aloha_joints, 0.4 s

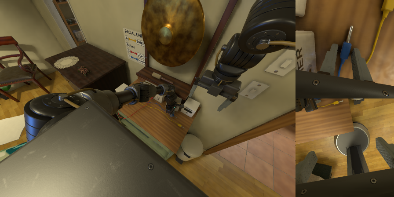R joints 119 0 -99 97 -77 28 -172, 457 9 466, 0 0 -100, 0 -100 0, 110. L joints 55 11 -71 38 -60 -15 14, 592 142 18, 4 -26 -97, -100 -3 -4, 27. Torso joints 888. Base. Camera 110 46 797, 49 38 -78, 61 -79 0
[0.952, 0.197, -1.238, 0.672, -1.051, -0.256, 0.244, 0.24, 2.083, -0.005, -1.725, 1.693, -1.348, 0.489, -2.999, 1.00, 0.888, 0.000, 0.000, 0.000]

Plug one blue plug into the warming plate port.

[0.948, 0.198, -1.239, 0.673, -1.047, -0.256, 0.242, 0.01, 2.083, -0.005, -1.725, 1.692, -1.348, 0.490, -3.000, 1.00, 0.888, 0.000, 0.000, 0.000]
